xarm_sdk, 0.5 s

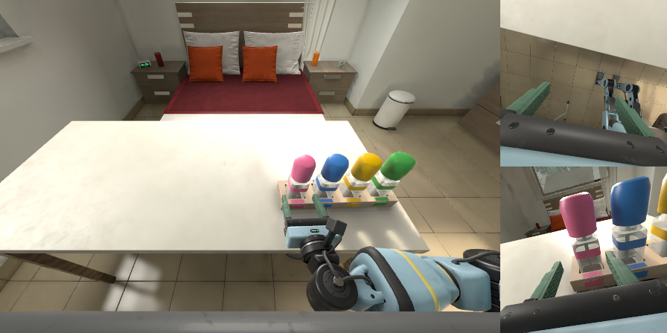R 448 -134 85, 98 3 -17, 3 -100 0, 73. L 277 397 308, 0 0 -100, 0 -100 0, 110. Base. Head 0 49. Camera 202 0 500, 66 0 -75, 0 -100 0
right.set_servo_cartesian([447.8, -134.4, 85.1, 179.1, -80.1, 2.9])
right.set_gripper_position(563)
left.set_servo_cartesian([276.9, 397.4, 307.8, -180.0, 0.0, 0.0])
left.set_gripper_position(850)
base.move(0.0, 0.0, 0.0)
head.move(0.1, 48.6)

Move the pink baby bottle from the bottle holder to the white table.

right.set_servo_cartesian([493.5, -140.0, 67.1, 179.0, -80.1, 2.9])
left.set_servo_cartesian([276.8, 397.6, 307.8, -180.0, 0.0, 0.0])
base.move(-0.1, -0.1, 0.0)
